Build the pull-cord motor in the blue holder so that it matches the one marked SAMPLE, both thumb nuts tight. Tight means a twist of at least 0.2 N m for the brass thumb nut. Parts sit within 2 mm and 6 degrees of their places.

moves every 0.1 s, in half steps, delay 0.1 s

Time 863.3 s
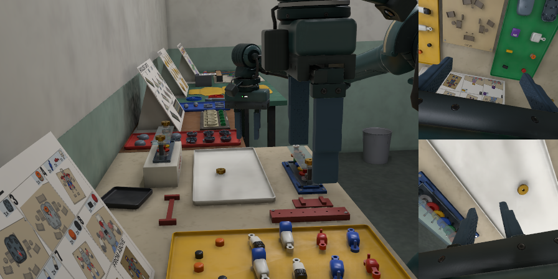C515 R523573543501600498404501529037e591537572 L524529354500600500499500400110e595473327

R444518532502464501500
R447524531502466501500
R451530530500470500500
R460536525499480502500
R469542518
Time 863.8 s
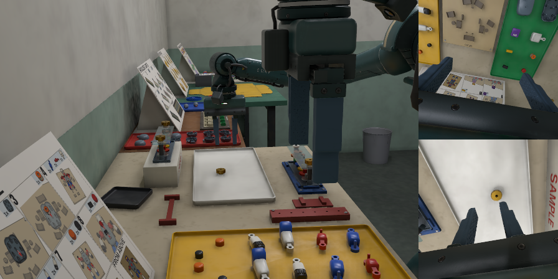C515 R509579551502600499400502499037e582538566 L524529354500600500499500400110e595473327

R483542510
R493536502
R498524499
R500514500
hold
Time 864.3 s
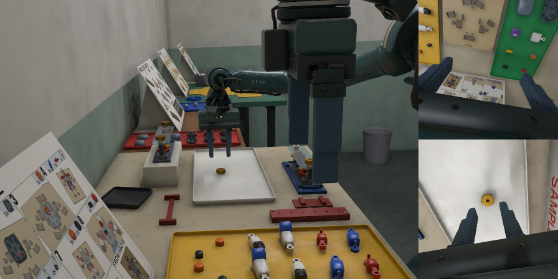C515 R505588552501600499400501498037e580540564 L524529354500600500499500400110e595473327

R500504500
hold
R501502498
hold
hold
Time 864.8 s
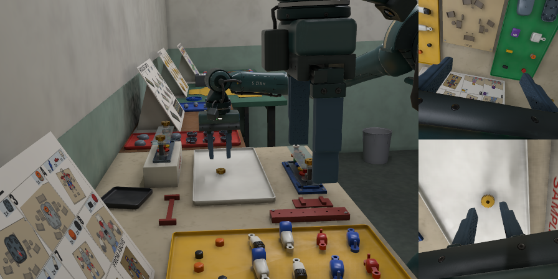C515 R506589552501600499400501498037e580541564 L524529354500600500499500400110e595473327

hold
R502510501
R502522501
R501530503
R500534500
R500532500
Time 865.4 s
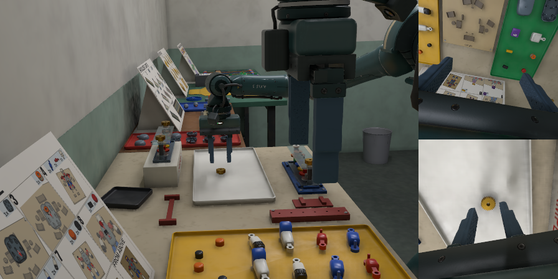C515 R506593552501600499400501498037e581542564 L524529354500600500499500400110e595473327

R498526499
R498518499
R500512500
R500508500
hold
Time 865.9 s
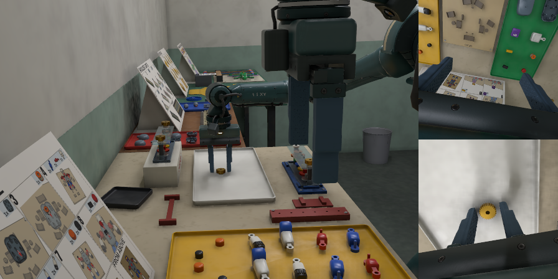C515 R506599552501600499400501498037e581544563 L524529354500600500499500400110e595473327

R500502500
hold
hold
hold
R500500500500500500463
hold
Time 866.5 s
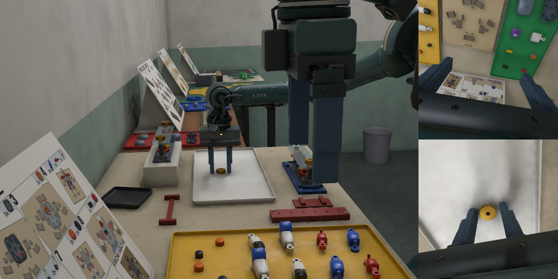C515 R506600552501600499400501498036e581544563 L524529354500600500499500400110e595473327

hold
hold
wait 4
R499490502
R501476503
R501458503
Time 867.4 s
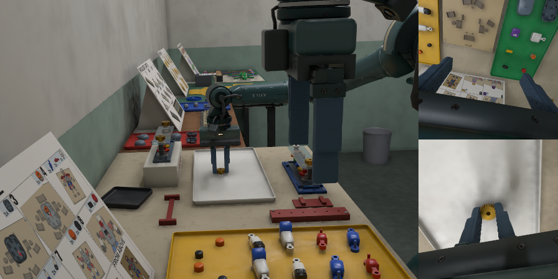C515 R506599552501600499400501498023e581544563 L524529354500600500499500400110e595473327

R499446502
R499434502
R502428501
R512428503
R525434503e514484514
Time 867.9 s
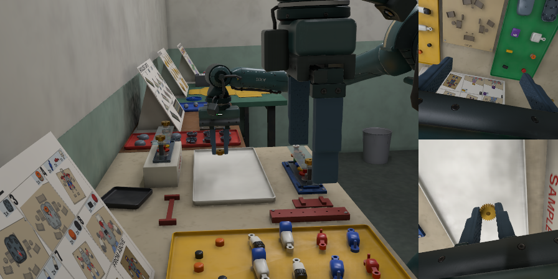C515 R506584553500600499400500498023e580539565 L524529354500600500499500400110e595473327

R545452507
R564470508
R571484511
R574494514
R574498514
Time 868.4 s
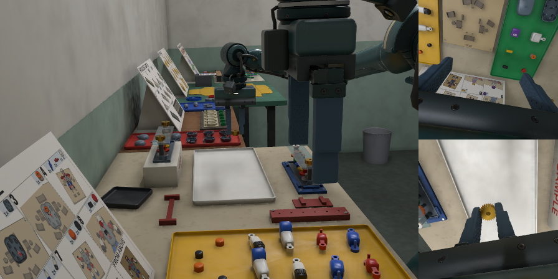C515 R519572555500600500400500498023e591534572 L524529354500600500499500400110e595473327

R576498515
R576500515
R577502513
R577502511
R577500511
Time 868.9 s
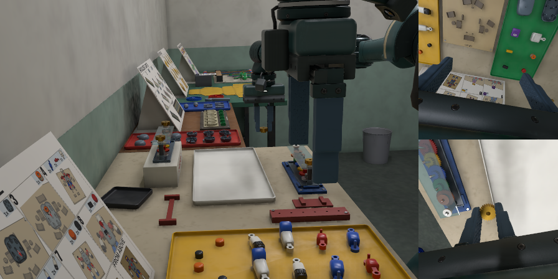C515 R539572559500600500400500498023e612519581 L524529354500600500499500400110e595473327

R572500513
R568500514
R556502509
R543504506
R525506503
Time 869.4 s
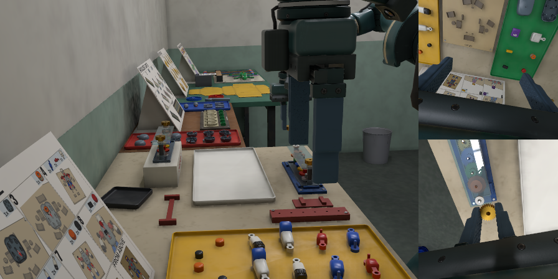C515 R558573562500600499400500498023e628494579 L524529354500600500499500400110e595473327

R510506502
R502506501
R502504501
hold
R499500502
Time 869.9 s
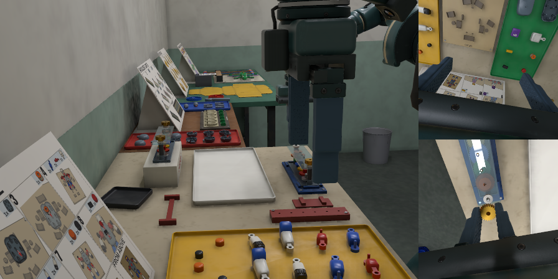C515 R561574563501600499400501498023e630491578 L524529354500600500499500400110e595473327

hold
hold
hold
R501510498
R501520496
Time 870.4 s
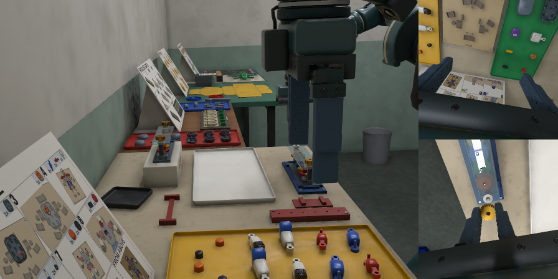C515 R561574563501600499400501498023e630491578 L524529354500600500499500400110e595473327

R501526498
R501524498
R500520500
R500514500
R499508502
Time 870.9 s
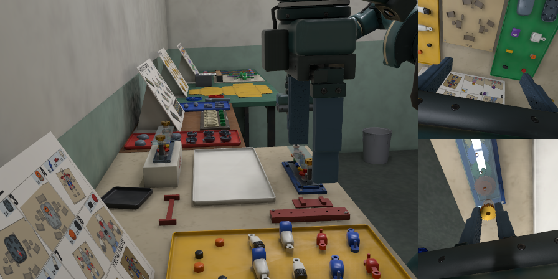C515 R561580563501600499400501498023e628494579 L524529354500600500499500400110e595473327

R500506500
hold
R500500500
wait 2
R498500499
R498502499
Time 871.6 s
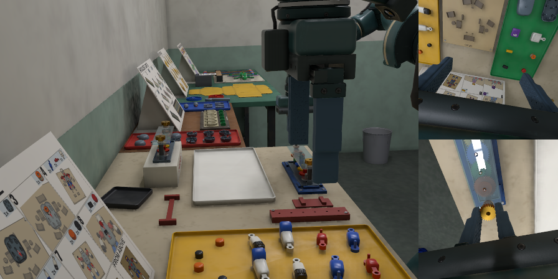C515 R561581563501600499400501498023e628494579 L524529354500600500499500400110e595473327

R500504500
R500506500
hold
R500504500
hold
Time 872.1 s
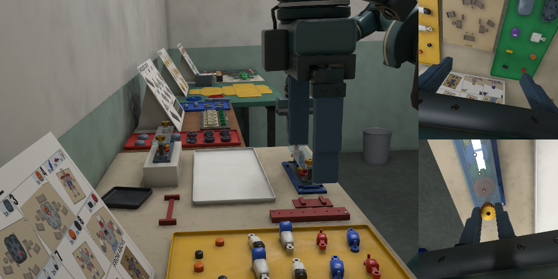C515 R561582563501600499400501498023e627495579 L524529354500600500499500400110e595473327

R500504500
hold
R500502500
R500500500
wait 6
R500502500
R500504500
hold
R500506500501510498500
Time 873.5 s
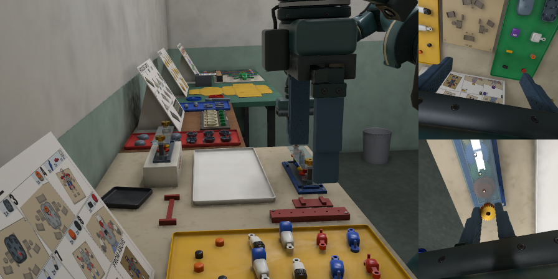C515 R561583563500600499400500498023e627495579 L524529354500600500499500400110e595473327

R500504500501544498500
R500504500500576500500
R500504500500590500500
R500504500500594500500
R500504500500596500500
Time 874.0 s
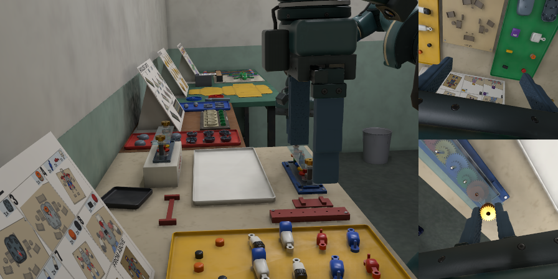C515 R562583563500600499414501551023e627495579 L524529354500600500499500400110e595473327

R500504500500596500500
R500504500500594500500
R500504500500594500500
R500504500500596500500
R500504500500596500500
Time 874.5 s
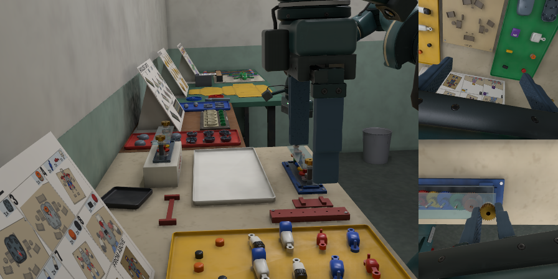C515 R562583563500600499484500599023e627495579 L524529354500600500499500400110e595473327

R500504500500594500500
R500504500500594500500
R501504498500596500500
R501504498500596500500
R501504498500594500500
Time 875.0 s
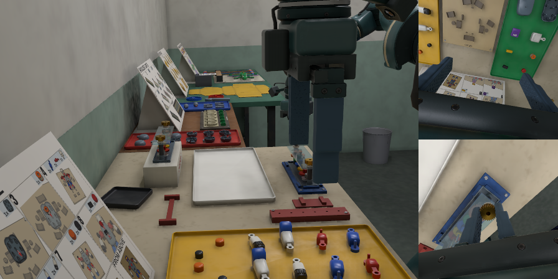C515 R563583562499600500566500575023e626494579 L524529354500600500499500400110e595473327

R501502498500594500500
R501504498500594500500
R501504498500594500500
R500504500500596500500
R500502500500596500500
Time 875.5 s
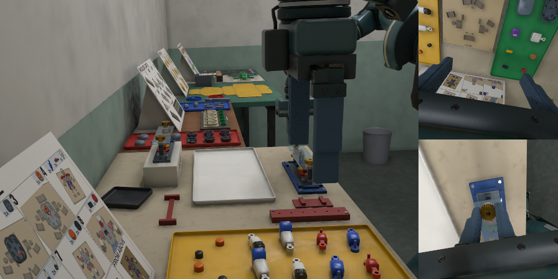C515 R562583561499600501600501498023e626494579 L524529354500600500499500400110e595473327

R500504500500594500500
R500504500500594500500
R500504500500588500500
R500504500500556500500
hold
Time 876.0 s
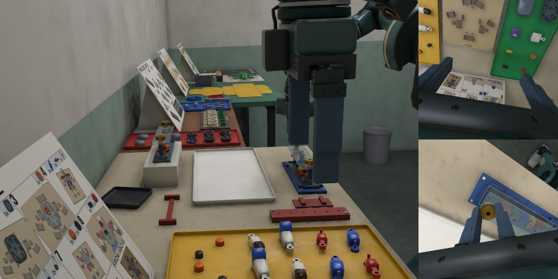C515 R562583561500600501566501425023e626493579 L524529354500600500499500400110e595473327

hold
hold
R500500500
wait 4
R500498500
hold
R500496500
hold
hold
hold
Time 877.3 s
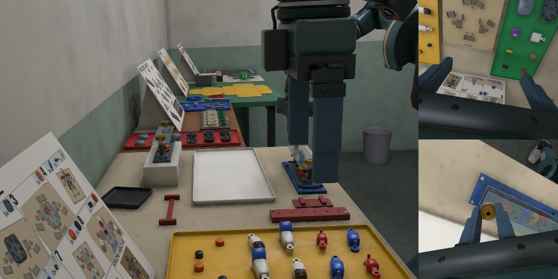C515 R562583561500600501563501423023e626493579 L524529354500600500499500400110e595473327

hold
hold
R500500500499500502514
hold
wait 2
R500500500
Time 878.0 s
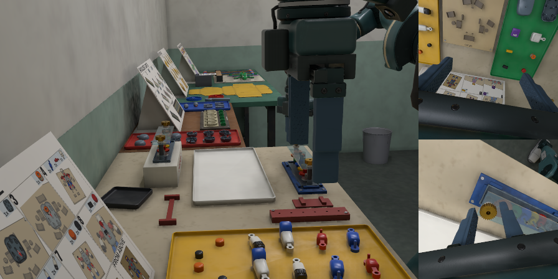C515 R562583561500600501563501423037e626493579 L524529354500600500499500400110e595473327

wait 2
R500500500500458500500
R500500500500414500500
R500500500500396500500
R500500500501394498500
R500500500500394500500
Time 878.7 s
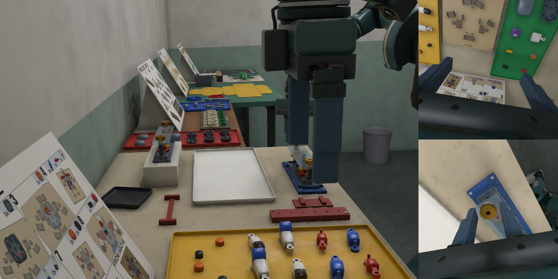C515 R562583561499600501596501472037e626493579 L524529354500600500499500400110e595473327

R500500500500396500500
R500500500500396500500
R500502500500394500500
R500502500500394500500
R500500500500396500500
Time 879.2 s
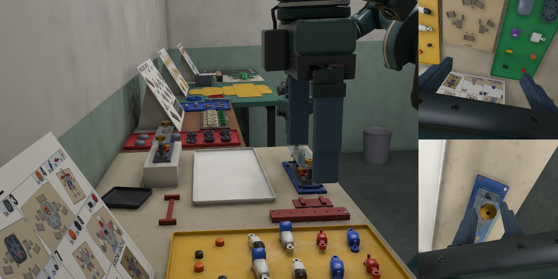C515 R563583562499600500576501565037e626493579 L524529354500600500499500400110e595473327

R500498500500396500500
R500498500500396500500
R500500500500394500500
R500500500500394500500
R500500500500396500500
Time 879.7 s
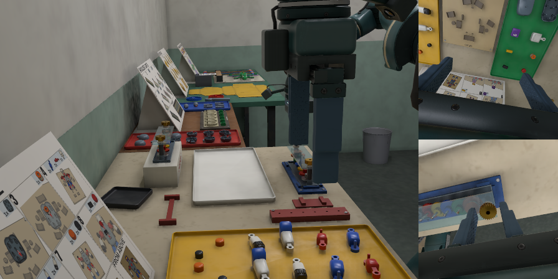C515 R563583563500600499488501599037e626493579 L524529354500600500499500400110e595473327

R498500499500396500500
R498500499500394500500
R500500500500394500500e504506501
R502500501500396500500
R502500501498396499500
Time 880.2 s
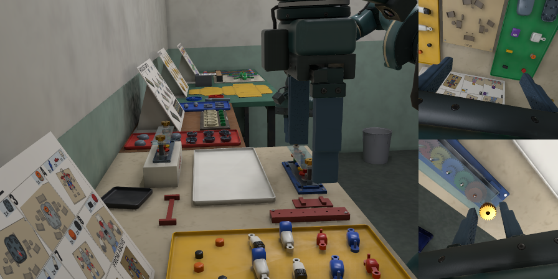C515 R562583563500600500411500545037e626494579 L524529354500600500499500400110e595473327

R500500500498396499500
R500500500500396500500
R500502500500394500500
R500502500500394500500
R500500500500396500500
